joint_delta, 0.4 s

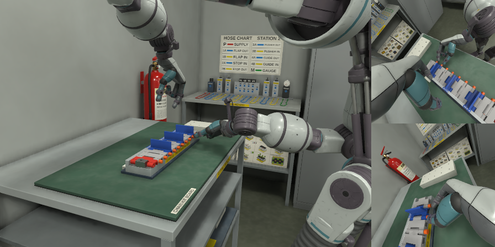R joints 18 15 -59 115 -41 -79 151, 531 99 63, 73 54 -42, 49 -84 -24, 12, tips 21 35 154, 23 81 155, 9 54 92. L joints 117 52 -122 110 100 -58 -30, 580 233 216, -5 40 -91, -14 90 41, 46, tips 21 -13 154, 21 -103 155, 8 -55 93. Torso joints 552. Base. Camera -385 861 424, 78 -58 -25, -59 -80 2

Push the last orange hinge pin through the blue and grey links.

R494520492519496505509502t500499500i500503501m500500500 L501500500502498501502501t500500500i500500500m500500500 B500500500
